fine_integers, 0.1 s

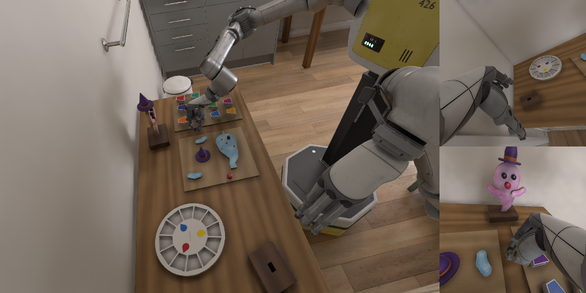R 671 -323 32, 29 23 -93, 62 -78 1, 2, tips 16 35 135, 18 61 136, 7 47 73, -11 44 65. L 631 238 277, 0 0 -100, -100 0 0, 104, tips 9 10 133, 25 -112 135, 6 -113 135, -11 -113 131. Camera 886 307 689, -29 -57 -77, -85 52 -7
67132,-32291,3249,-28063,-9849,-5417,232,1602,3548,13466,1765,6091,13551,700,4710,7291,-1088,4442,6515,63080,23762,27665,22213,-22213,-40,10370,877,988,13310,2493,-11248,13484,648,-11251,13532,-1139,-11329,13127

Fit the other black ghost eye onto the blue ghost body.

66717,-31317,4497,-28037,-10525,-4633,0,1606,4062,13344,1757,5600,13479,691,4700,7354,-1086,4444,6506,63069,23781,27663,22214,-22214,-19,10370,877,986,13311,2493,-11248,13484,648,-11251,13532,-1139,-11329,13127
